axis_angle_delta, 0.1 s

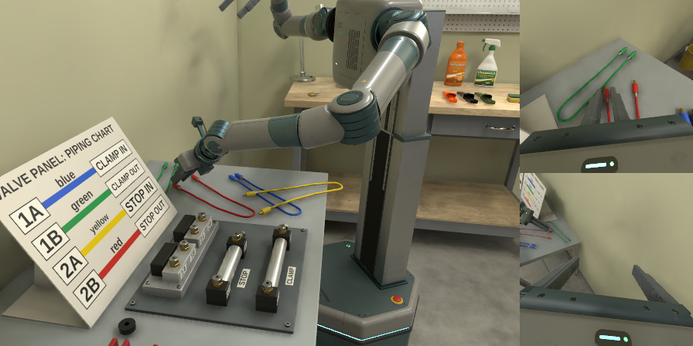R 423 -435 483, 76 14 -64, 30 -94 16, 128. L 739 138 41, 37 -64 -67, -86 -50 0, 21. Base. Camera 839 1251 549, -28 -87 -41, -95 30 0

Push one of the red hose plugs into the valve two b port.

right position: 0.0 0.0 0.0; rotation: -0.63 -0.76 -0.18 0.1
left position: 0.5 -0.8 -2.0; rotation: 0.22 0.23 -0.95 0.5
base: 0.0 0.0 0.0
